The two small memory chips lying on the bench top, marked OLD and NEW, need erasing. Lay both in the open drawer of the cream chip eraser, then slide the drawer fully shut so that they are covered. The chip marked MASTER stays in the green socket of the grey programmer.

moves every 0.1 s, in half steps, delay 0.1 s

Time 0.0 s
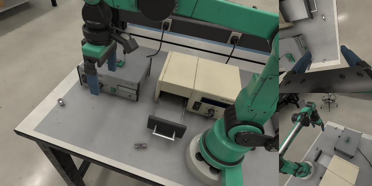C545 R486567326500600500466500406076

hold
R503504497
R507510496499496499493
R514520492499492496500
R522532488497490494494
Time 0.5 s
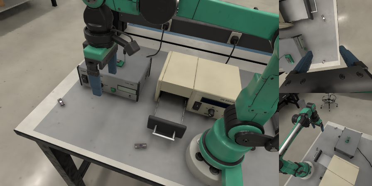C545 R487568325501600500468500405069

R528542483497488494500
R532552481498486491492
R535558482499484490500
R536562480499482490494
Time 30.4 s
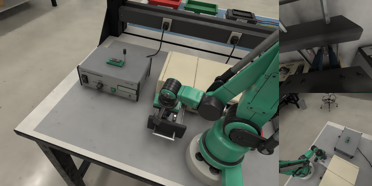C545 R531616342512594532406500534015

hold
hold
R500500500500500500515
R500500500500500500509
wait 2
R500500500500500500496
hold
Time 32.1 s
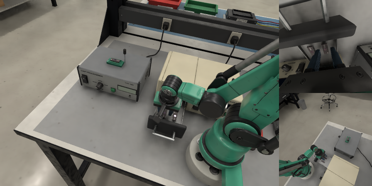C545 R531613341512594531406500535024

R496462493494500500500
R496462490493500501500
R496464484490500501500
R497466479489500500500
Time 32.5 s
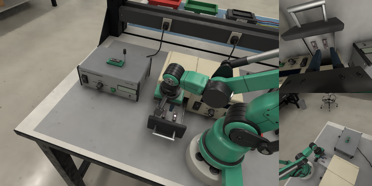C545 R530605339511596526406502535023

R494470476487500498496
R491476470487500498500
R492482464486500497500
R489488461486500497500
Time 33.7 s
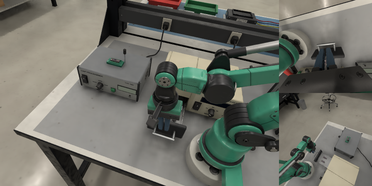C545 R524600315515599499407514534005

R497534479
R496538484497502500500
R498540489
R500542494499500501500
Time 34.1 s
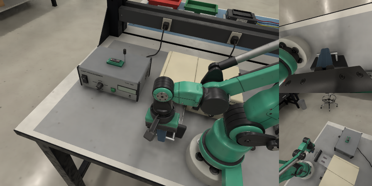C545 R523608311514599496407515534000

R501538499
R500528500
R499518501
hold
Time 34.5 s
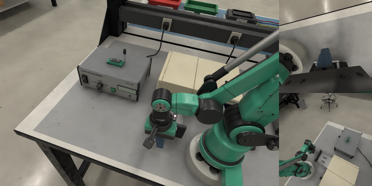C545 R523615311514599496407514534000

hold
R500500500
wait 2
R501500504
R504500507499500501500
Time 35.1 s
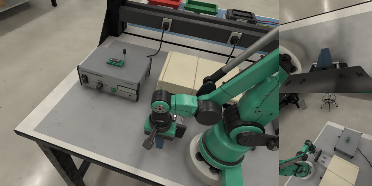C545 R523615311514599496407514534000

R507500510
R505500512
R504500510
R504500510
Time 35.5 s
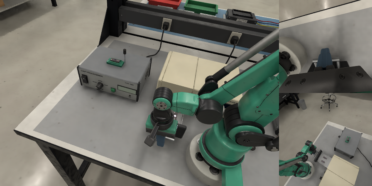C545 R524615313513599495407514534000

R505500512
R504500513
R502500511
R504500510
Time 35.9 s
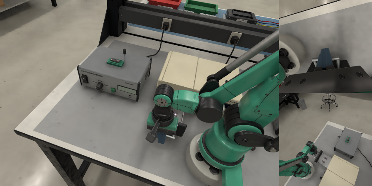C545 R525615315513599495407514534000

R505500512
R505500512
R504500510
R504500510
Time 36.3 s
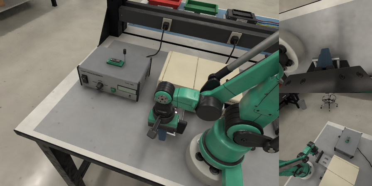C545 R526615317513599495407514534000

R504500513
R504500513
R504500513
R505500512
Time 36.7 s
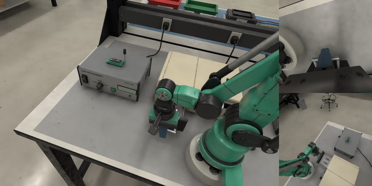C545 R527615320513599495407514534000

R505500512
R504500510
R502500511
R504500513
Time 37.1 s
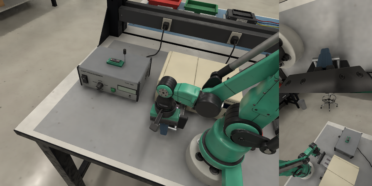C545 R528615322513599495407514534000

R505500512
R504500510
R504500510
R505500512
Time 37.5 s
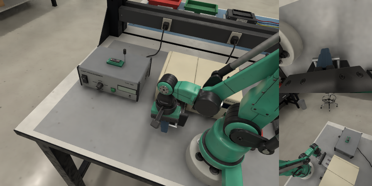C545 R529615325513599495407514534000

R505500512
R504500513
R502500511
R504500510
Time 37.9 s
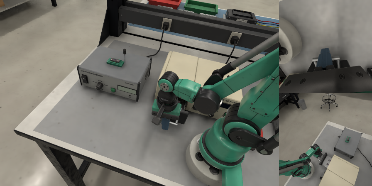C545 R530615327513599495407514534000

R504500510
R504500513
R504500513
R504500510
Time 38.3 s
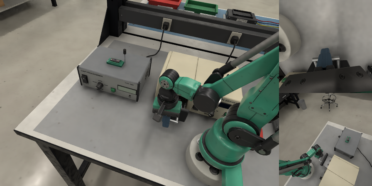C545 R530615329513599495407514534000

R504500510
R505500512
R505500512
R504500510
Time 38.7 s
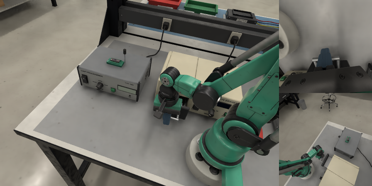C545 R531615331513599495407514534000

R504500513
R504500513
R504500510
R504500510
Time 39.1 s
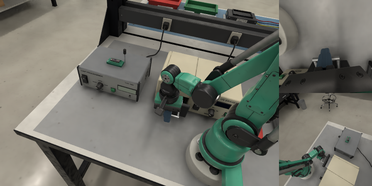C545 R532615334513599495407514534000

R504500510
R504500513
R504500513
R504500510
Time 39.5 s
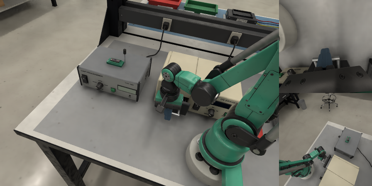C545 R533615336513599495407514534000

R504500510
R502500511
R504500510
R503500506
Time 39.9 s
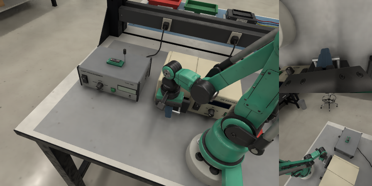C545 R533615339513599495407514534000

R501500504
R501500504
R501500504
R501500504
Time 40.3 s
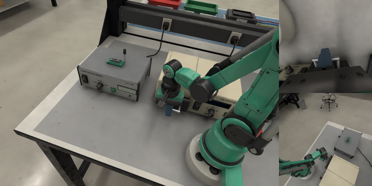C545 R534615340513599495407514534000

R501500504
R501500504
R501500504
R501500504
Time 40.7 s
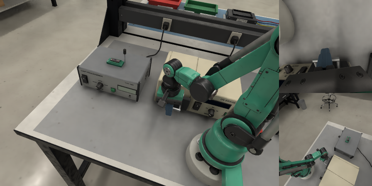C545 R534615341513599495407514534000

R501500504
hold
R501500504
hold
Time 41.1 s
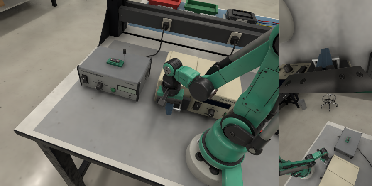C545 R534615342513599495407514534000

R503500506
R500500500
hold
hold
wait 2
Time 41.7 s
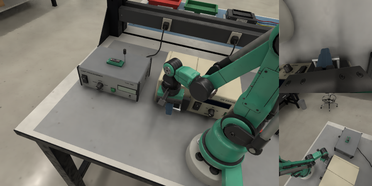C545 R534615342513599495407514534000

hold
R499498499
R496496496501500499506
R492494491
R488490487500500500510
R482484484
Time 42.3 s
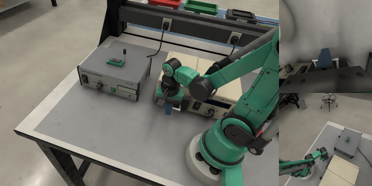C545 R534615341514599496407514534000

R478478482501500501514
R472472482501500504500
R467466482501500504517
R461460481503500506500
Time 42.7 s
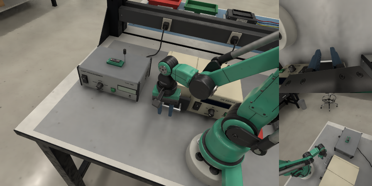C545 R529610337512599496407513534024

R458456481501500507516
R457452483502500509500
R458452484502500509511
R464454487501500507500
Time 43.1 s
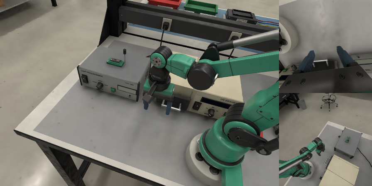C545 R520601333508600498406508534057

R465456489501500507506
R469462490503500506500
R475466493503500506500
R485476495
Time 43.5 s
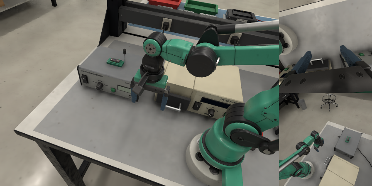C545 R513591330503600499406503534074

R489486497500500503500
R493494498
hold
hold
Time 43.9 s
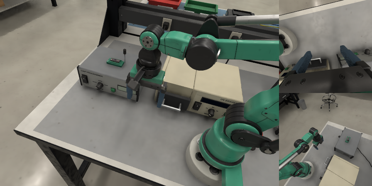C545 R510588330501600500406501534074

hold
hold
hold
hold
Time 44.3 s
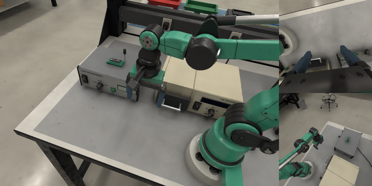C545 R510588330501600500406501534074

hold
hold
hold
hold
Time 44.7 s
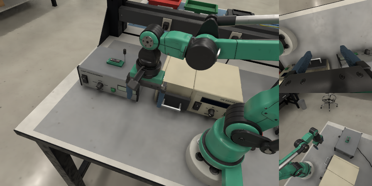C545 R510588330501600500406501534074

done
